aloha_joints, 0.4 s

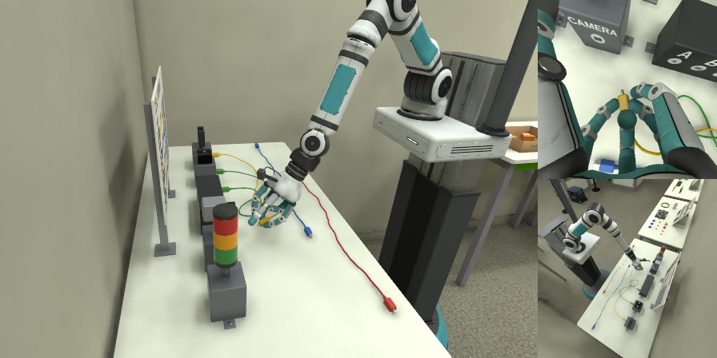R joints -22 44 111 59 -11 90, 638 197 68, 53 5 -85, -52 -77 -36, 83, tips 0 -119 127, 20 -6 147, 6 6 143, 12 -17 93, -17 -8 147. Torso joints 795. Base. Camera 838 958 597, -23 -86 -46, -97 24 5
[-0.392, 0.761, 1.937, 1.030, -0.186, 1.567, 0.53, 0.000, -0.119, 0.127, 0.020, -0.006, 0.147, 0.006, 0.006, 0.143, 0.012, -0.017, 0.093, -0.017, -0.008, 0.147, 0.795, 0.000, 0.000, 0.000]

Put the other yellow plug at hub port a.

[-0.397, 0.791, 1.992, 0.830, -0.422, 1.996, 0.43, 0.000, -0.118, 0.127, 0.019, -0.006, 0.146, -0.001, -0.001, 0.137, 0.012, -0.017, 0.094, -0.008, -0.002, 0.142, 0.795, 0.000, 0.000, 0.000]
